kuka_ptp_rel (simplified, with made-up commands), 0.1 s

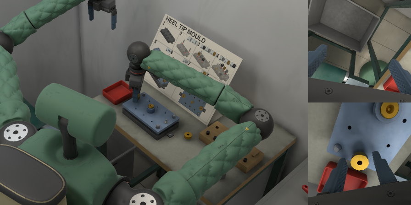R joints 93 17 -77 112 -83 101 -18, 591 127 74, 0 1 -100, -91 -41 -1, 45. L joints 95 57 -68 90 92 -115 35, 797 453 190, 0 0 -100, 0 -100 0, 110. Torso joints 450. Camera -594 -631 1283, 65 37 -66, 54 -84 6

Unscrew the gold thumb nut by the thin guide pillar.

R: PTP_REL {A1 0.24, A2 0.07, A3 -0.23, A4 0.05, A5 0.12, A6 -0.22, A7 6.70}
